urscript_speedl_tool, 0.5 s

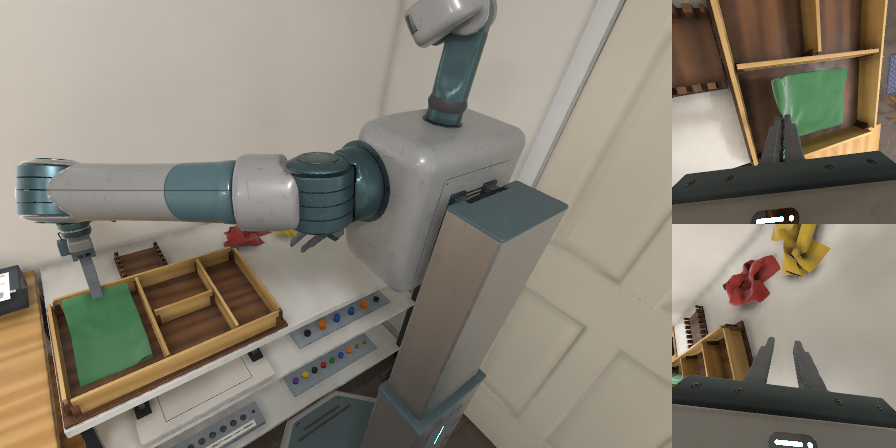R -33 775 997, -55 82 18, 84 54 9, 34. L -541 765 700, 19 95 -25, 57 -31 -76, 4. Base. Camera 855, 7 56 83, 99 -12 0

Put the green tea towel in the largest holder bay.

speedl(in_tool([0.000, 0.000, 0.000, 0.00, 0.00, 0.00]), a=5) # right
rq_move(187) # right
speedl(in_tool([-0.001, -0.038, 0.047, 0.28, -0.01, 0.00]), a=5) # left
rq_move(255) # left
set_base([0.000, 0.000, 0.000])
